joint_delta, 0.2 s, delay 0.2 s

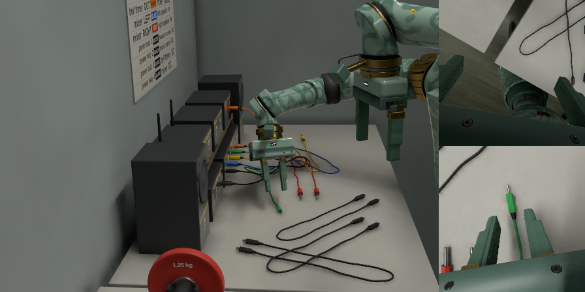R joints 79 59 -70 101 124 -89 -23, 517 -244 56, 2 43 -90, 100 -6 -1, 30. L joints 147 43 -111 102 161 -116 93, 471 214 302, 0 0 -100, 0 -100 0, 110. Torso joints 230. Base. Camera 934 1148 622, -19 -94 -30, -98 21 -4

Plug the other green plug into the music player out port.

R496498500504490508503500 B500500500
